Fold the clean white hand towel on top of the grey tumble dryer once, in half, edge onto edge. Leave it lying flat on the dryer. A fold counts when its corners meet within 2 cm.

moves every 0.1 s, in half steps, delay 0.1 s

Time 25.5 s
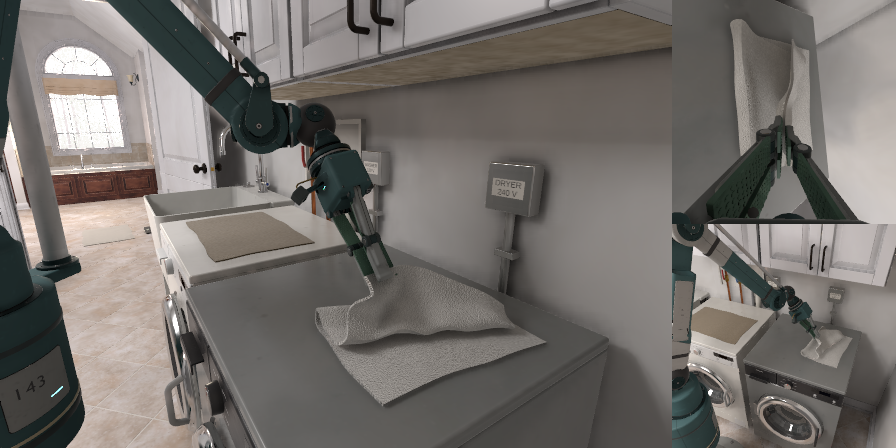C515 R518560400538580454527443422004e373399417

R477476589506498491500
R476486592
R479496595503500498500
R482504596
R480508594
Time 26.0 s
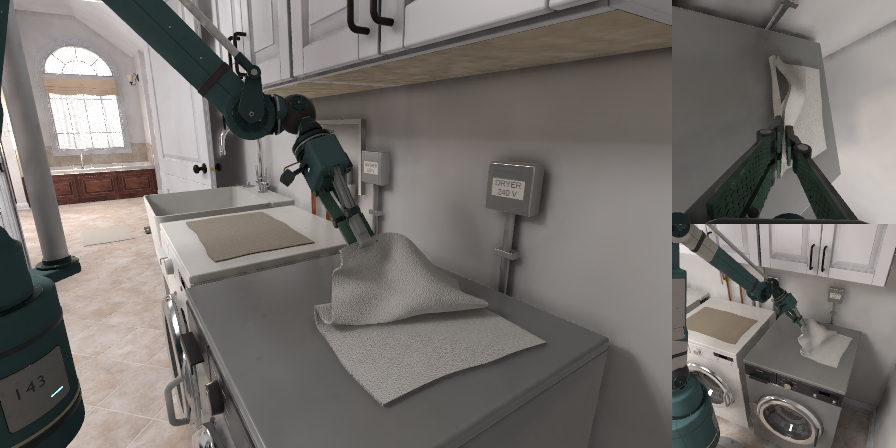C515 R512555425544579457524443421004e364397423

R478510594
R469512592
R459516585505498504500
R439522567507498507500
R424528548508498511500
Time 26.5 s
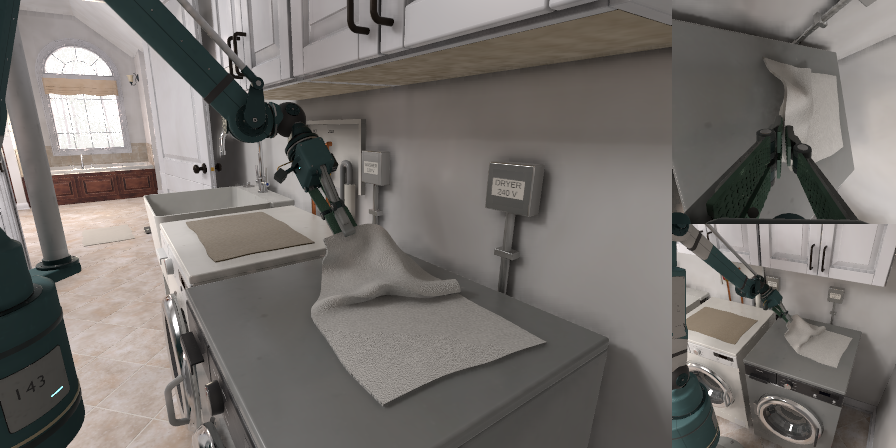C515 R504557450544579457524444421004e365398431

R416532534506498513500
R416536527506498515500
R422540521503500518500
R433542513498502518500
R453548506497502519500
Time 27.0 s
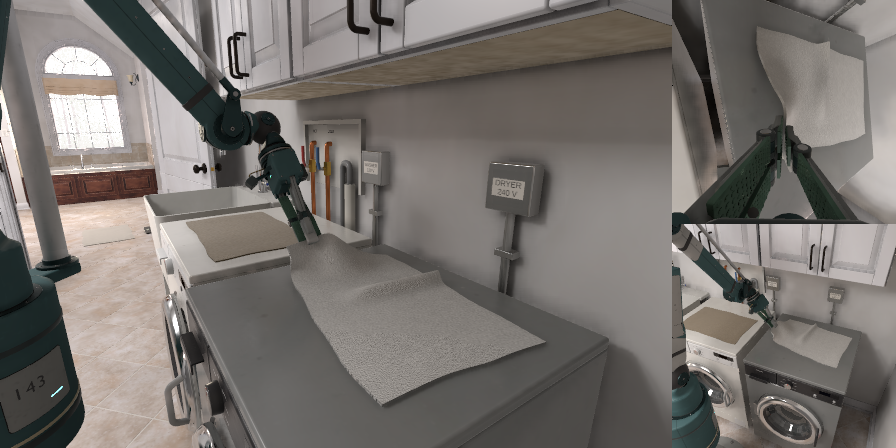C515 R482566460538584460530448420004e359396432

R473550499498500521500
R490544492498500518500
R499534491499502513500
R501520494500502507500
hold
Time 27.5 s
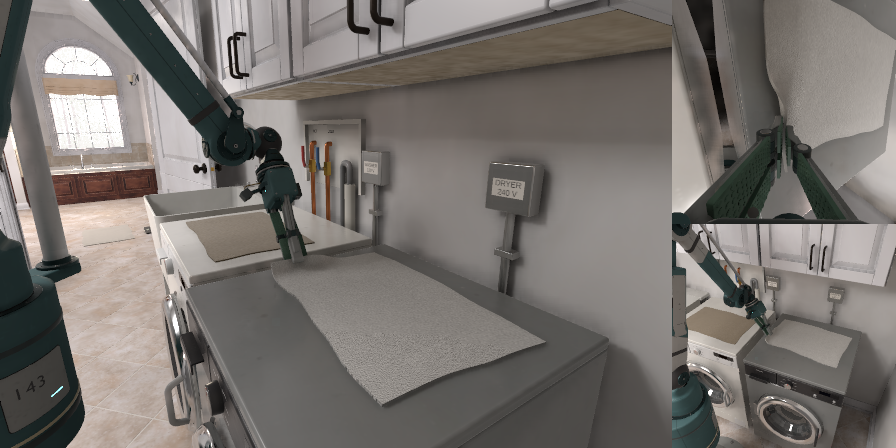C515 R475578460526587458537451421004e368400438

hold
hold
R503500498515500507500
R507498495528500515500
R507496493534498518500
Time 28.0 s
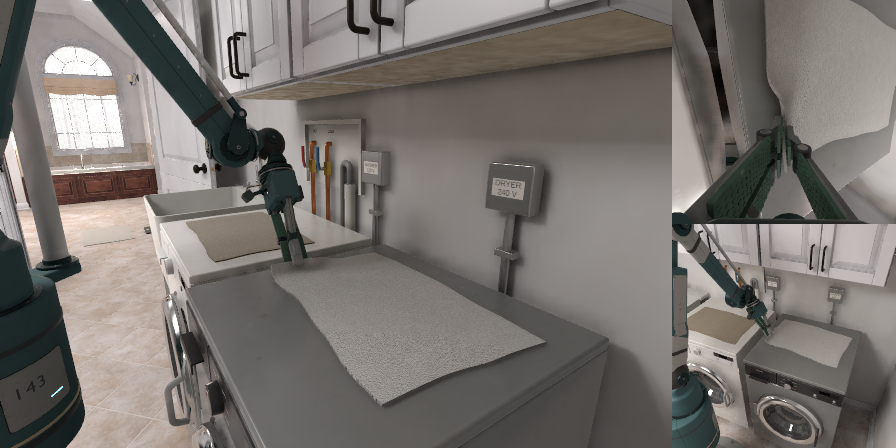C515 R475579460523589461538455419004e368400437

R508496494533498516500
R507498493533500516500
R508498494531500517500
R509498491531500517500
R509498491533502516500
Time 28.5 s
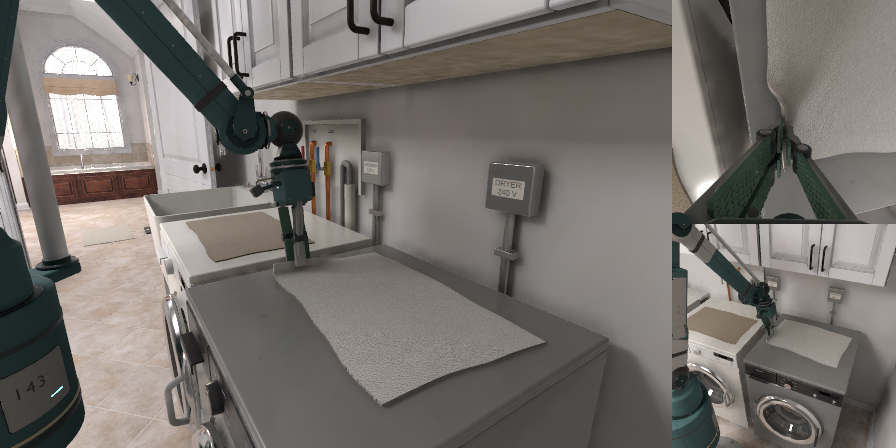C515 R477578458507599490544488411004e367398426

R509498491533502516500
R510500493531500517500
R510500493531500517500
R509500491531500517500
R510500490531500517500
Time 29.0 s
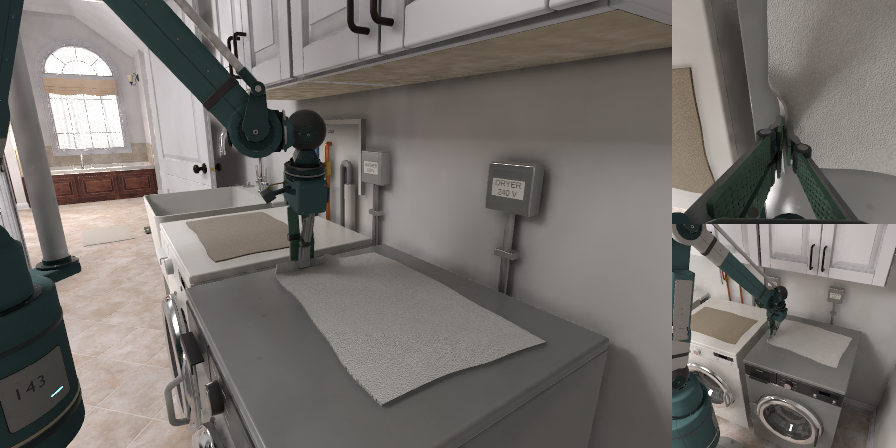C515 R480577456491597521542523412004e374400420

R513502491531502517500
R516500489531502517500
R520496483530500515500
R539482468521500510500
R557468453509500503500
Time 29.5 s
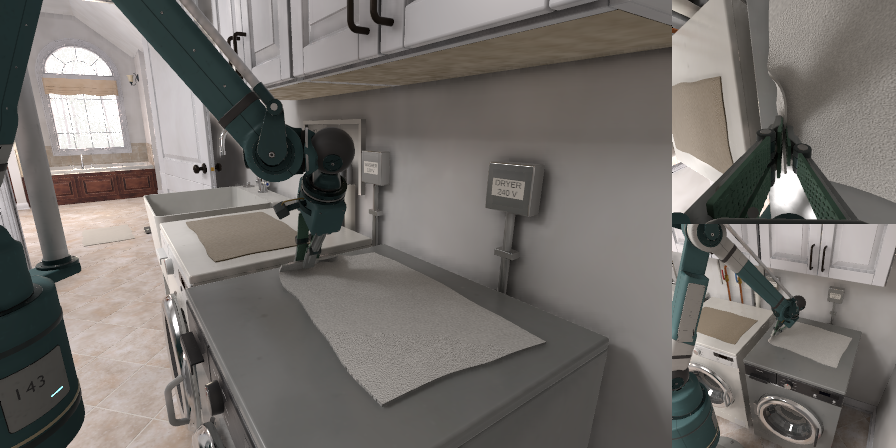C515 R484577453478585549536553423004e390406412

R563458444504500499500
R564456441502500496500
R563456439501500494500
R565456440501500494500
R565458440501502494500
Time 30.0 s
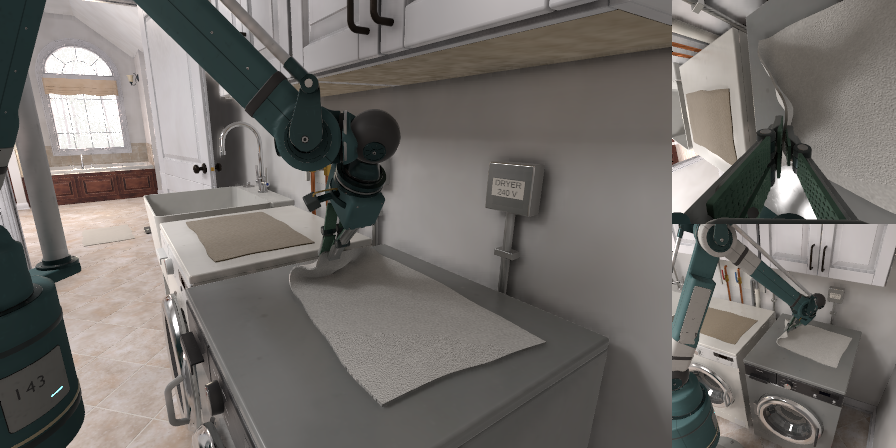C515 R500566437478581554536558427004e395409405

R564460438500502493500
R563470434501502492500
R563480429503502493500
R561490423503504493500
R559496420501506492500
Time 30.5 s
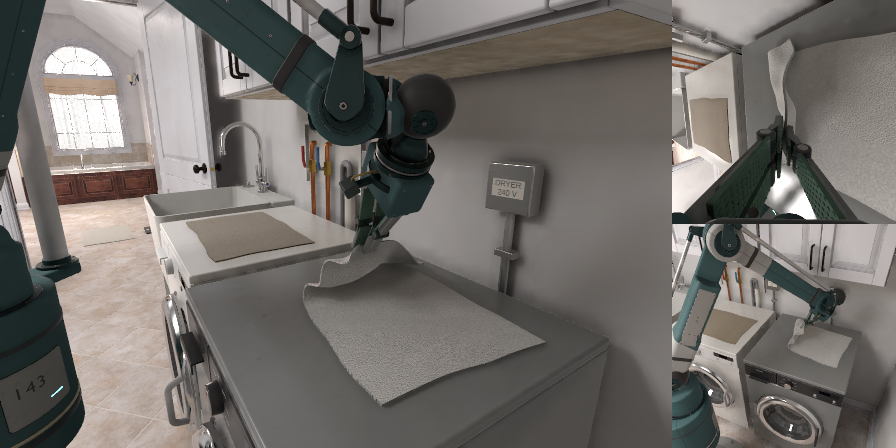C515 R518556419482581556538558428004e400412398

R554498416500512490500
R551500416500516490500
R541502413501520487500
R530506413500524486500
R509512415496530483500
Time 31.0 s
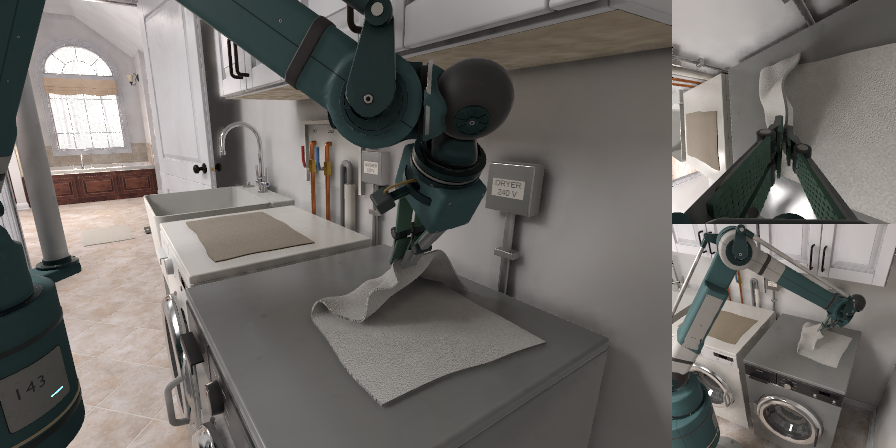C515 R532555396494580559535557426004e404417388

R494520421491534484500
R483526419491534487500
R482534415491532491500
R478540416493526497500
R475544422493518500500
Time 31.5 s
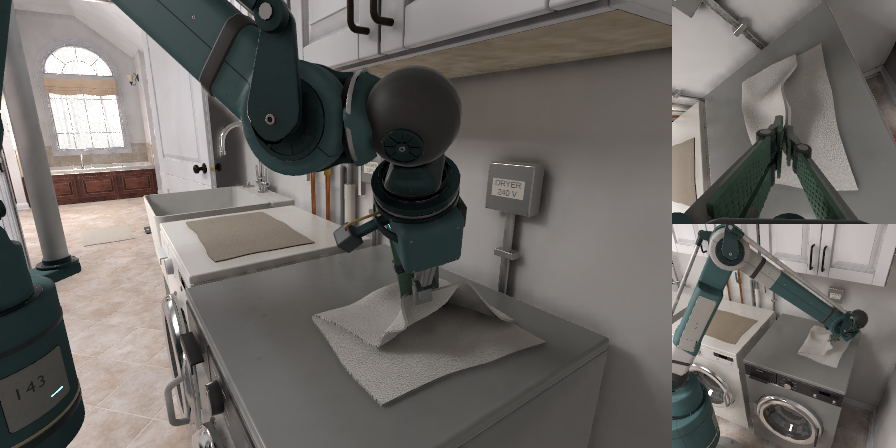C515 R531561373521581555518552417004e395412381

R475544432491506504500
R475540447489496508500
R487532470490482514500
R499522491494472516500
R506516501495468518500
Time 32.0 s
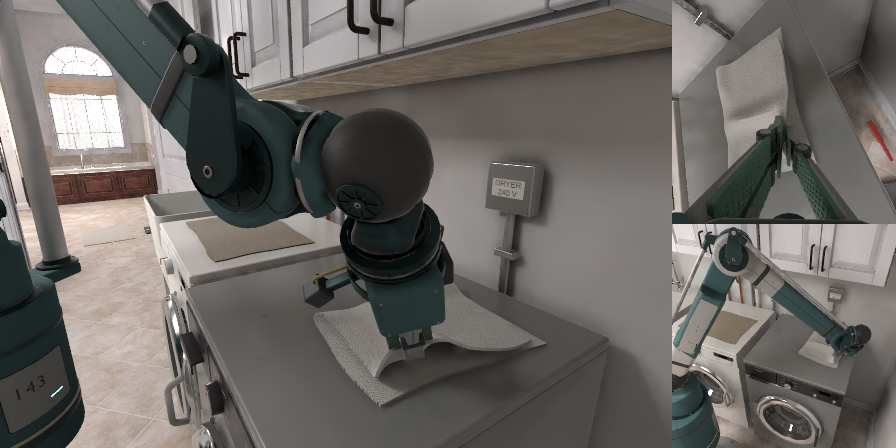C515 R525572357520584550515548414004e398416374

R505510504494466516500
R508510504496466515500
R505512504496466515500
R505516504495466513500
R503516505495470511500
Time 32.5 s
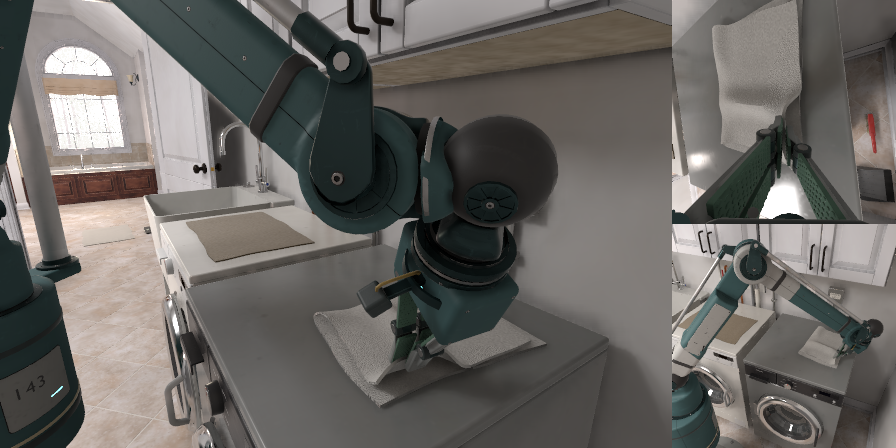C515 R526576357491587548535548420004e411425372

R502510503497482507500
hold
hold
R500502500
R500502500500498500500
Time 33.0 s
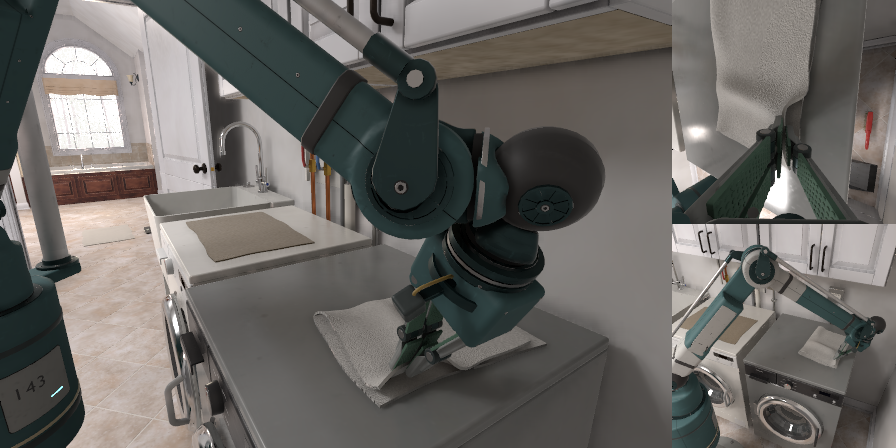C515 R527578357480587544543549424004e417430373

hold
hold
R498498504500500500520
R496496508
R494494509
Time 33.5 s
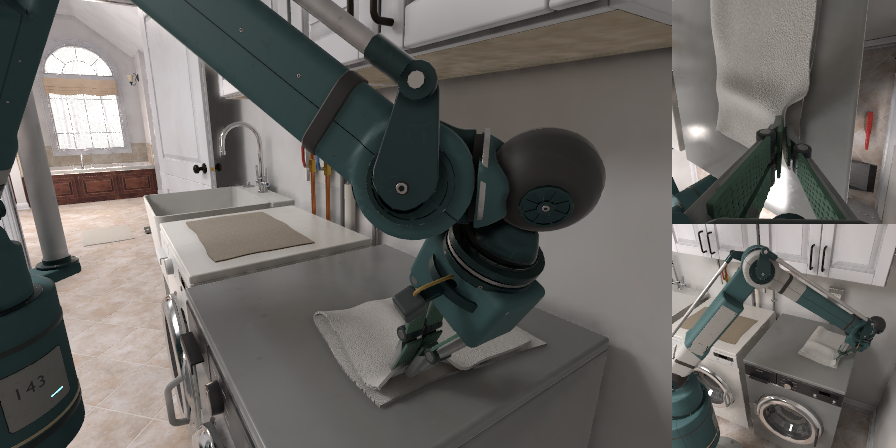C515 R527578358479587544543549424004e417430373

R494494509
hold
R500498500
R506490491500500500500
R511480480500500500540
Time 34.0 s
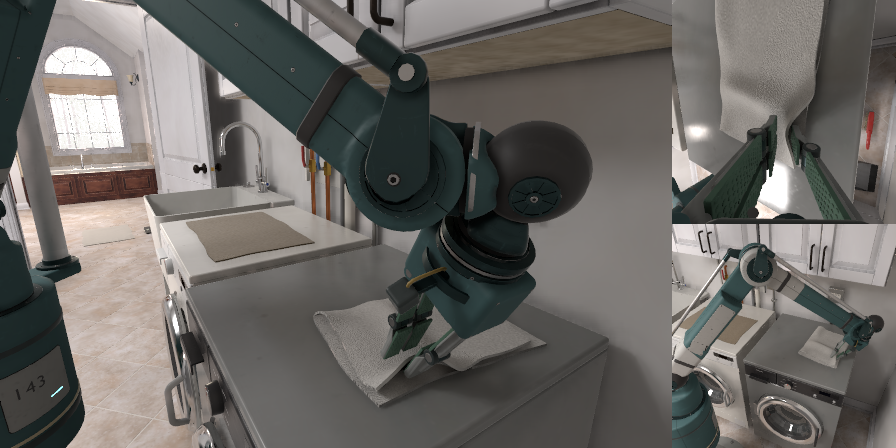C515 R526577359479587544544549424024e416429374

R515470470499500498540
R520462466495502496540
R523458470488504489540
R523456477480508482525
R518454487476510476500
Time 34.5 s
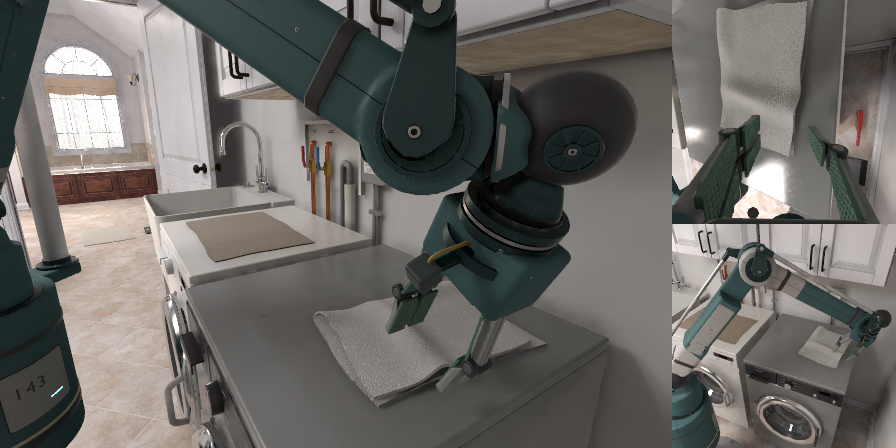C515 R531568352483590541544544422089e413427374

R518454497474510474500
R515454507476508476500
R514458512478508479500
R507474510485506486500
hold
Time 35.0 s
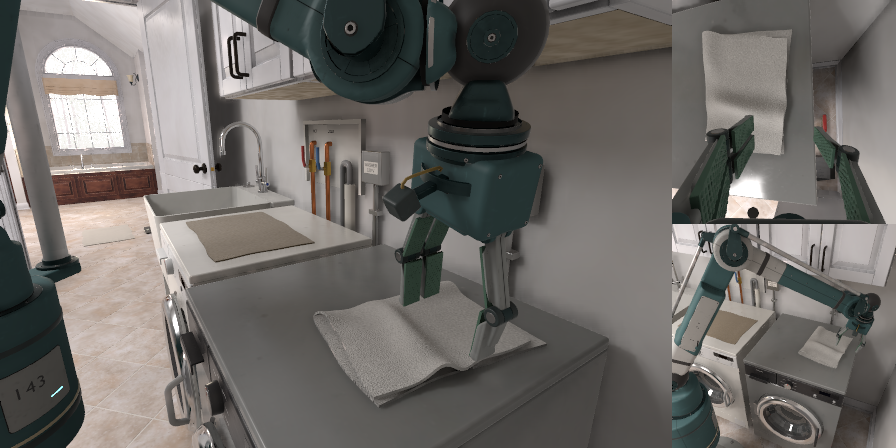C515 R535555351504598521544517412100e398413384

hold
hold
R519516516499500498460
R537532532499500498460
R548542544498500497460
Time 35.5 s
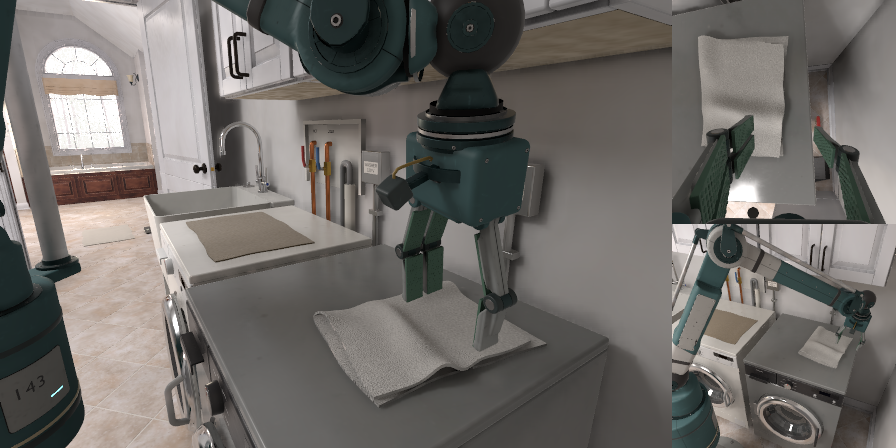C515 R537556353507598518543514411100e396412385

R551544545498502497500
R556544549497502495461
R555540547
R546534546498500494500
R544532538
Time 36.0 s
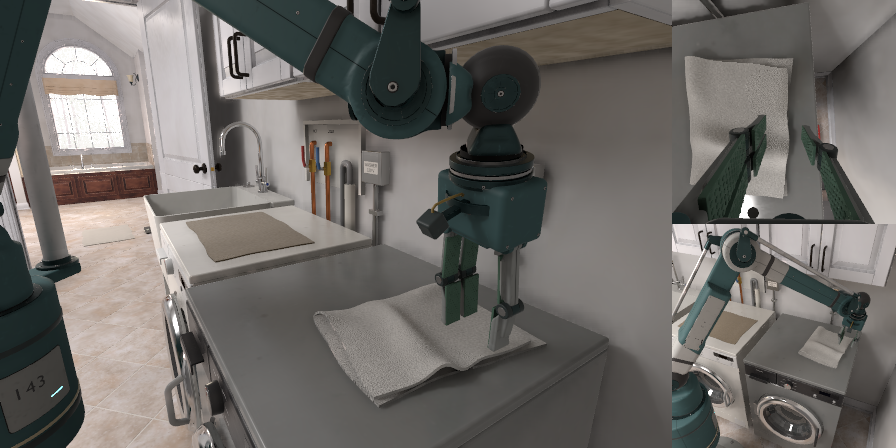C515 R551567366509598516543510410060e409419388

R535522532499500496500
R530520525498502497500
R518524515497502502500
R509530506494500509500
R503526500495500513500
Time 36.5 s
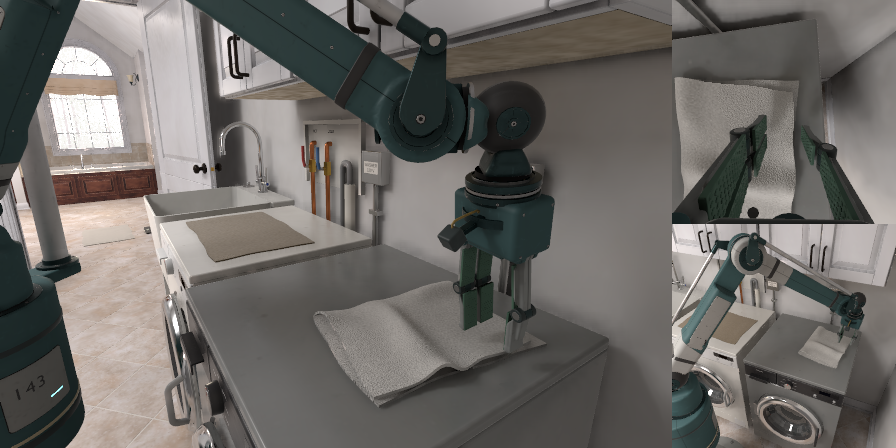C515 R560575374510599513542508410059e416425391

R501520502496500512500
R502516499497500507500
R500510500498500504500
hold
hold
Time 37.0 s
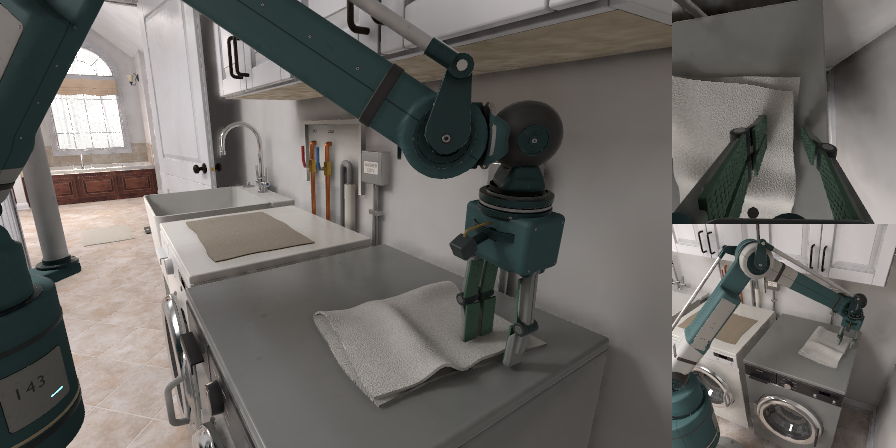C515 R561580374502600510541508409059e422430392

hold
hold
hold
R497500507493500497485
R493498515489500495478
R493500515
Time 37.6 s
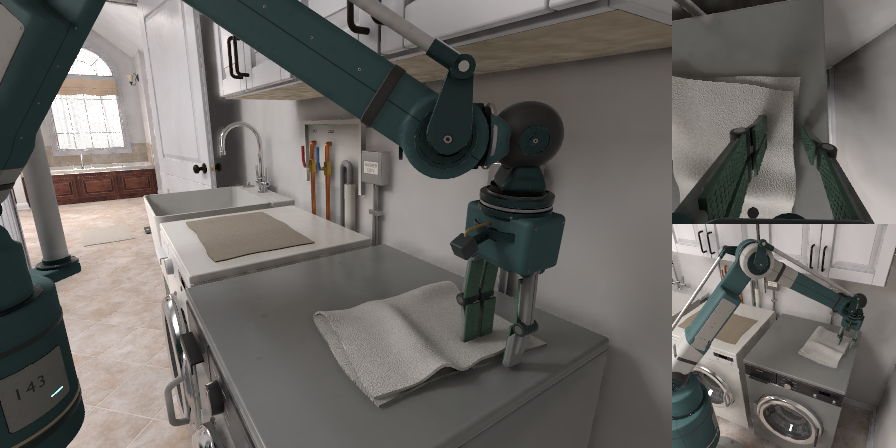C515 R561580374502600508541507409059e422429393

R499502508499500498500
R500502503
R498502501499500498489
R500500503487500492500
R497498507474502487497
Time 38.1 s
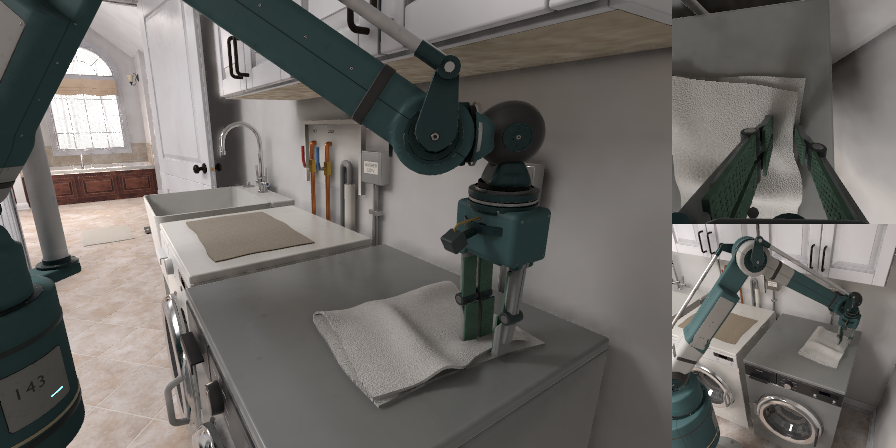C515 R560580377503600505541503409037e420428395

R494498509465502485500
R496498508464502484500
R497498509464502484500
R497502509464502484497
R497502509464502484500
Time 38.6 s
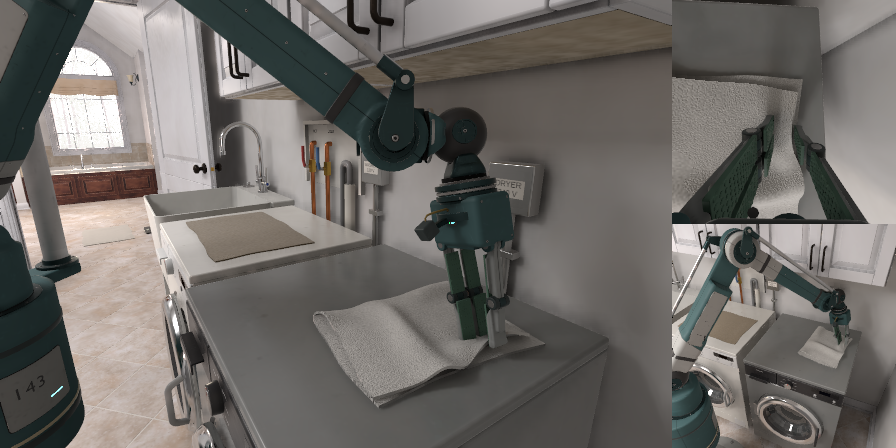C515 R559578379516596477538472412034e414421404

R497502509465502485496
R496506508469502487500
R497506507476500490497
R498508504487500495500
R500510503496500498490
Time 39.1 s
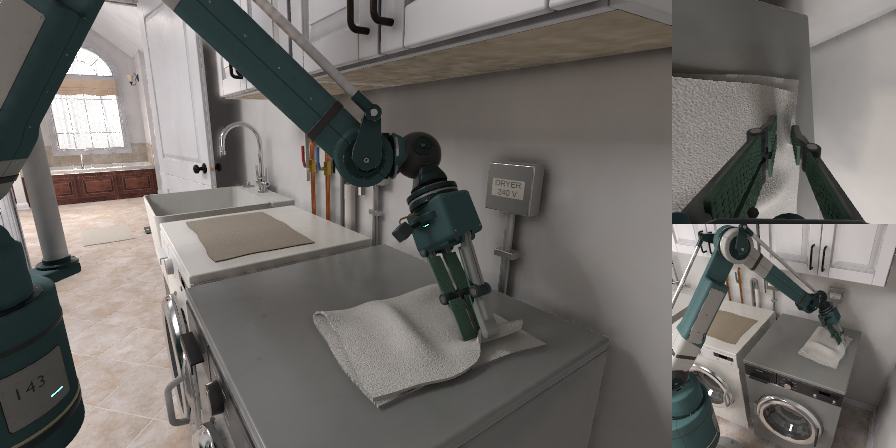C515 R557578381527583451532444423024e413421414

R500508503
R500506503500500500494
R499506506
R497504507500500500495
R497500507
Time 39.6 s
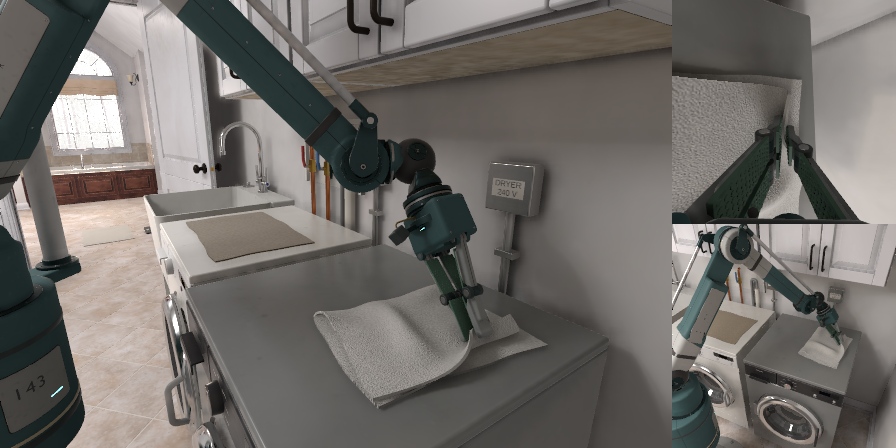C515 R557579382528582449531442424007e414421415

R498500504
R500500503
R500498503
R498492504
R496486505
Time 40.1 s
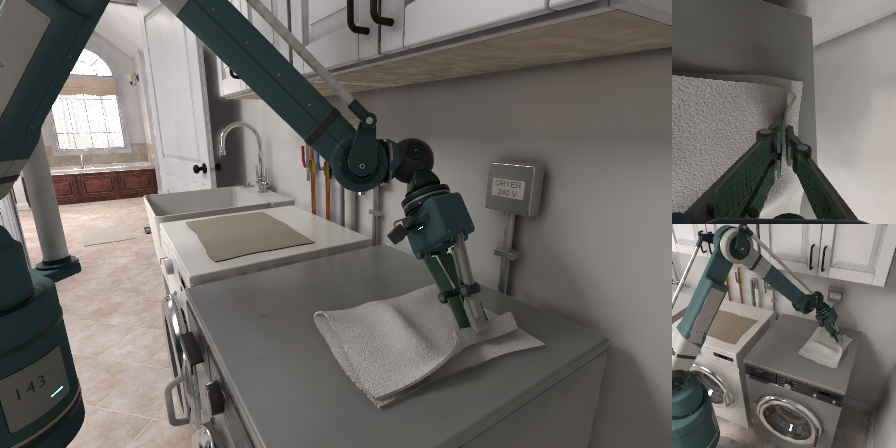C515 R557579384528582449531442425004e413421415

R497484509
R495486511
R497492507
hold
R500500500
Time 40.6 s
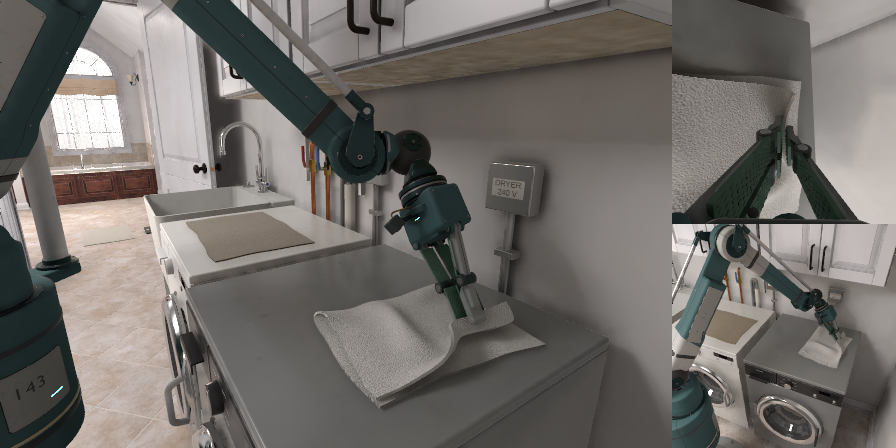C515 R555575386528582449531443424004e411419416

hold
hold
R502496496514500495500
R504492492529498489500
R502490486536496489500
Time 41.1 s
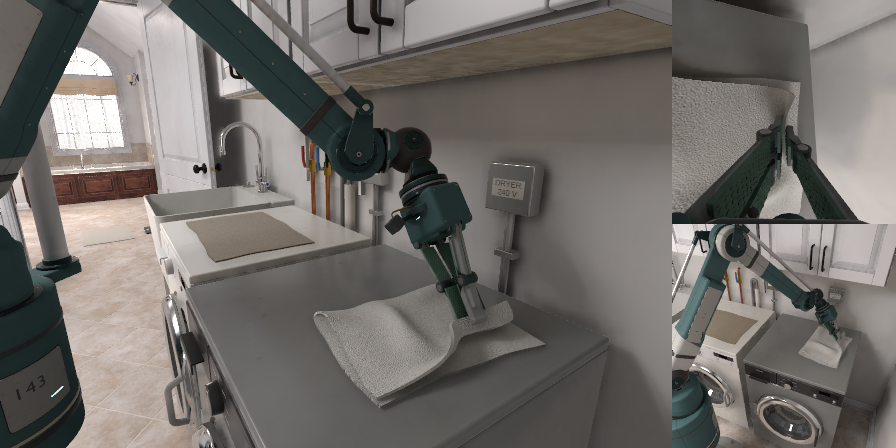C515 R556575385529584455530447421004e410418415

R504490488536494489500
R507490485536492492500
R510490486537492496500
R511494485537490501500
R510494483537488504500
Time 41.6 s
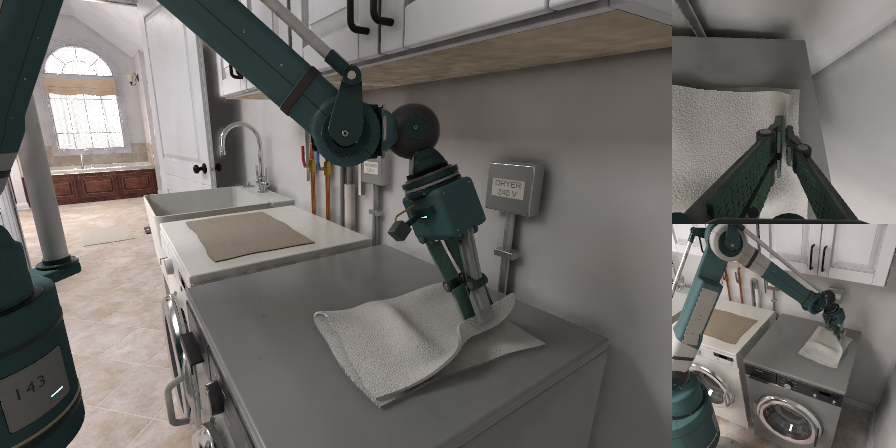C515 R558573382536592486533473409004e402413405

R513494481535488505500
R516494481533488506500
R516496481533486509500
R516500481534484510500
R518502480532486514500
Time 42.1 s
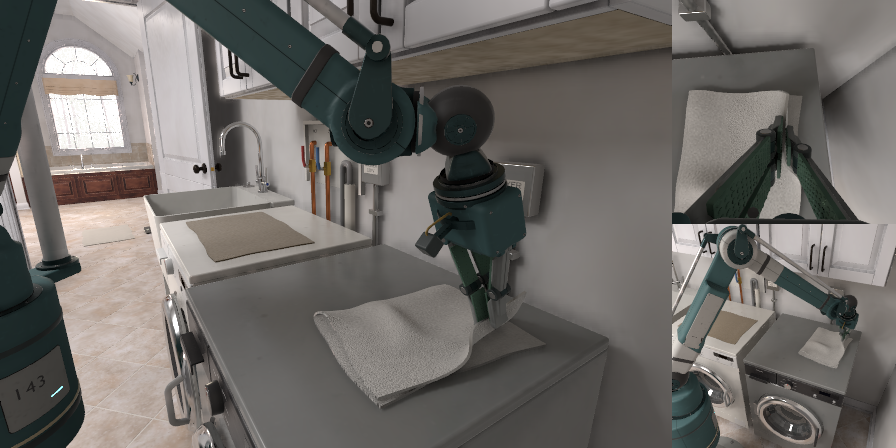C515 R561571377529594519544505410004e407417393

R520502479530486518500
R521504481525486522500
R521508481523488526500
R518514487519490528500
R514520492515492531500
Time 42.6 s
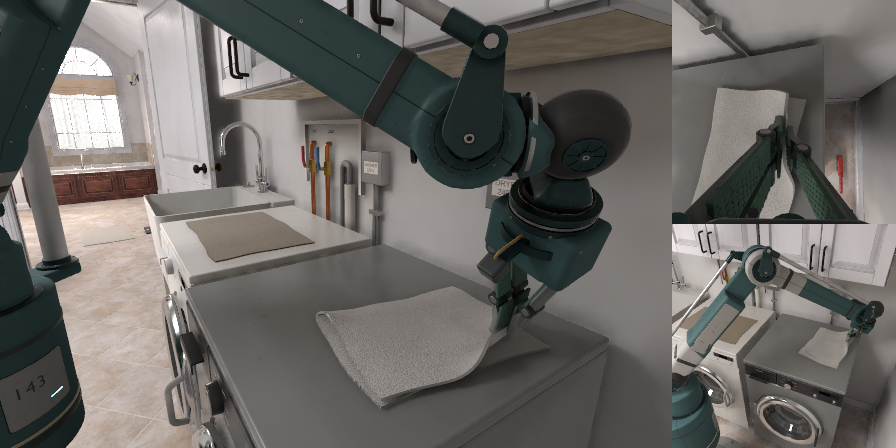C515 R567572372507590544550535421004e423433381

R510528500506496530500
R508530504499498527500
R505518504499500516500
R501508502499500506500
hold
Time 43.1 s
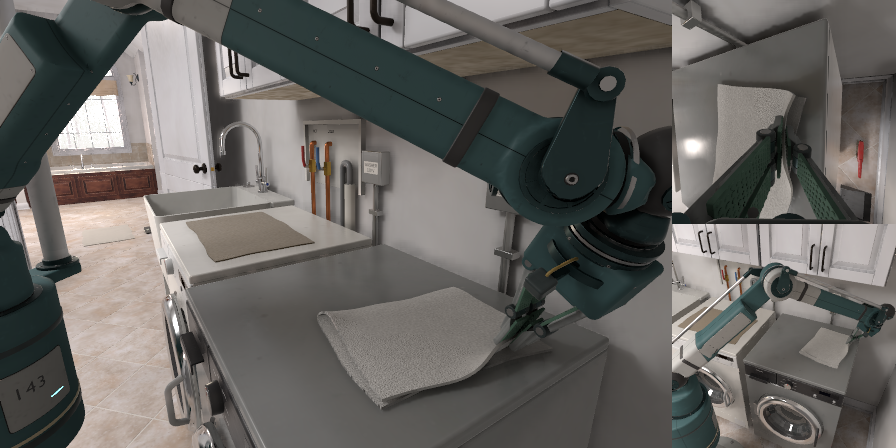C515 R569578372486587548543548424004e438450377

R500500500
hold
hold
R498498504500500500520
R496494508
R494492509
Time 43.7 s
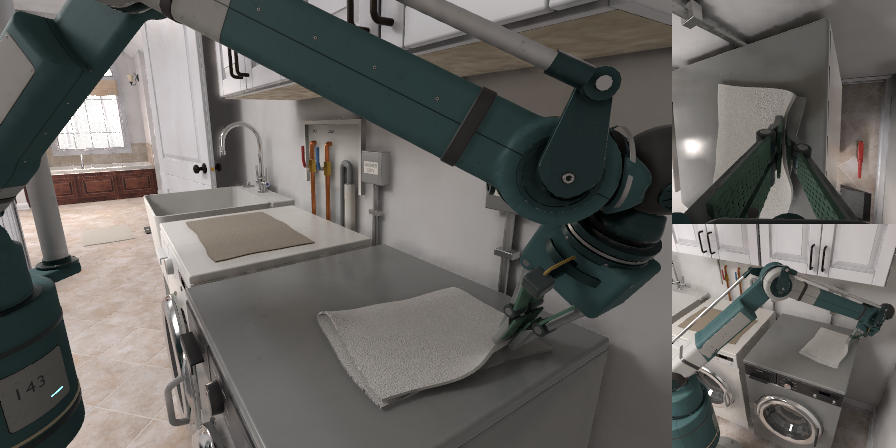C515 R568578372487587547544548424004e437450377

R496494508
hold
R500498500
R500492490
R502484479
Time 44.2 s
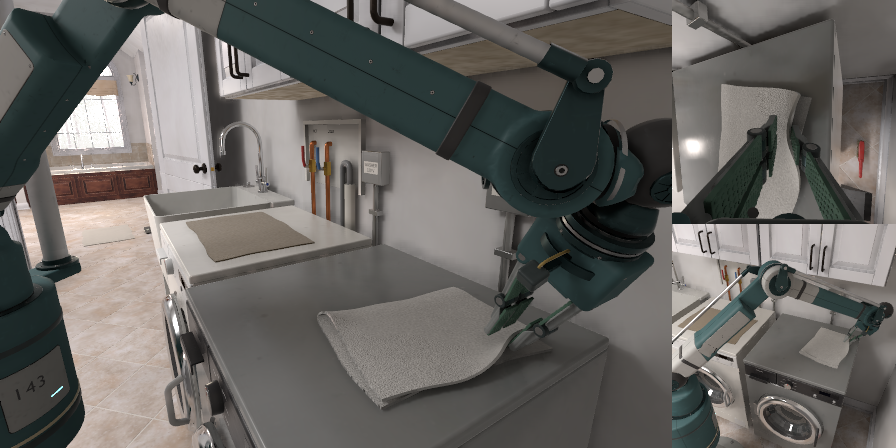C515 R568576373487587547544548424024e436448378

R498478465
R488472455500500500540
R471468447494502495540
R457466445486504490540
R441464446480504489540
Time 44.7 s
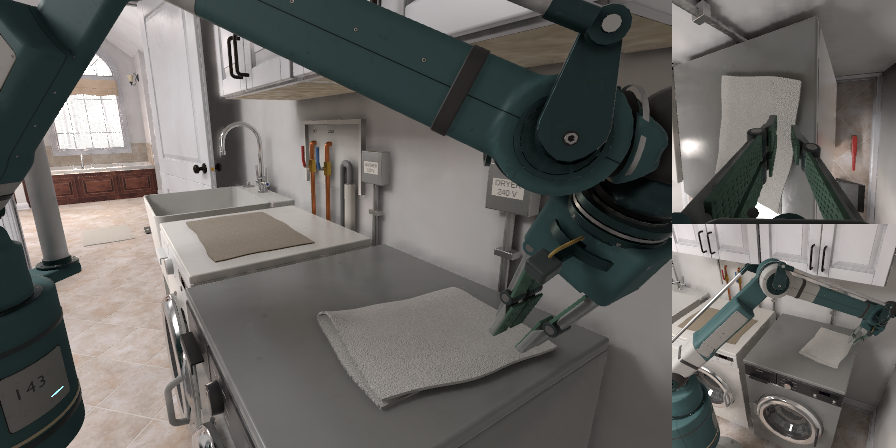C515 R564569362489589545544545422028e432445375

R433466449480506489540
R428466460480504489540
R425468467481504491540
R430470476483504493540
R434472483485502493540
